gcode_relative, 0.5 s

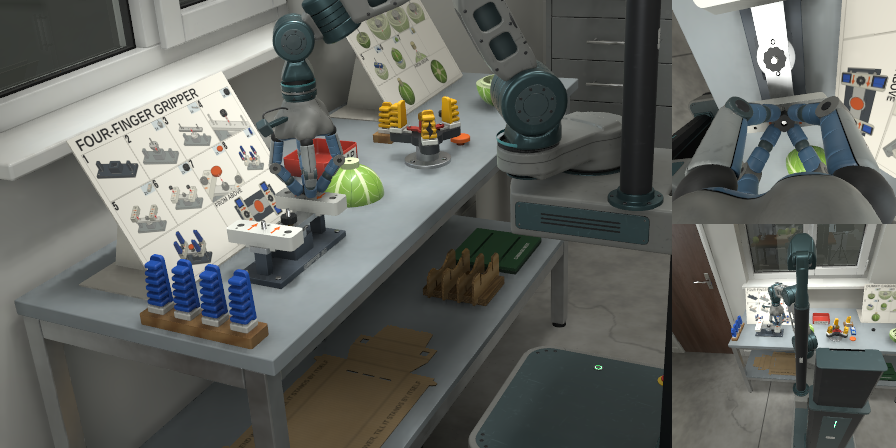R 458 355 108, 0 0 -100, 59 -80 0, 20, tips 0 -19 156, 20 0 157, 0 20 157, -19 0 156. Base. Camera -386 1677 706, 47 -79 -40, -87 -48 -9

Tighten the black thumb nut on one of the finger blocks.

G91 G1 X-0.2 Y0.5 Z-0.2 A0.0 B0.2 C-53.2 S5.1
M100 (thumb) 0.0 -13.3 8.4
M100 (index) 17.8 -0.5 15.5
M100 (middle) 0.5 18.3 16.9
M100 (ring) -17.8 -0.5 15.5
